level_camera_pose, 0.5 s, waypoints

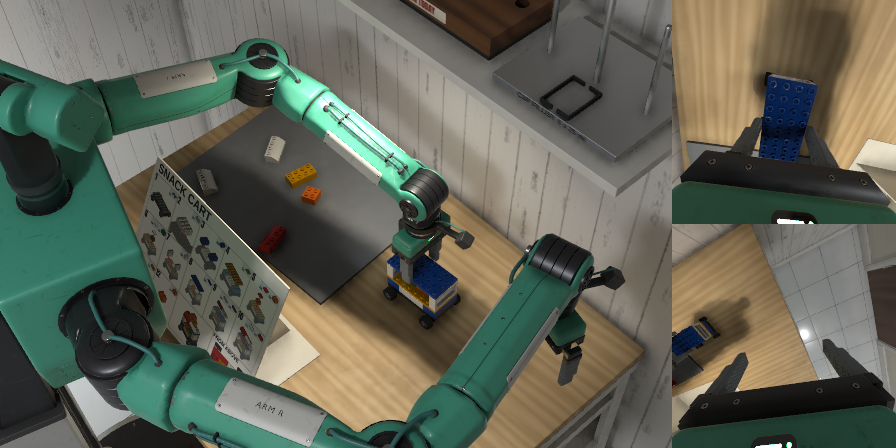R 236 1259 762, 0 100 0, 43 0 -90, 110. L 69 1466 1078, -1 100 0, -72 0 -69, 64. Base. Camera 1580, -5 78 63, 100 6 0
R559815441500600500543500410110 L517866519499600500428500431064 B500500500

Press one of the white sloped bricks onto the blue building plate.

L510860530499600500432500427066
